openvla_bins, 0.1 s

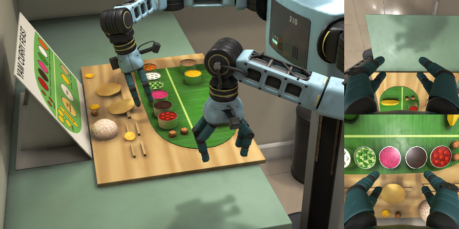R -89 -67 1620, 26 81 52, 20 49 -85, 90, tips 19 -53 131, 19 53 131, -19 53 131, -19 -53 131. L 111 76 1266, 3 86 50, -98 13 -15, 69, tips 18 43 131, 19 -43 131, -19 -43 131, -19 42 131. Base. Camera 843, -3 -86 -51

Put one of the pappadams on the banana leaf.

121 127 131 129 130 125 206 128 128 128 128 128 128 128 128 128 128 128 128 128 128 128 128 128 128 159 128 128 128 128 128 128 128 128 128 128 128 128 128 128 128
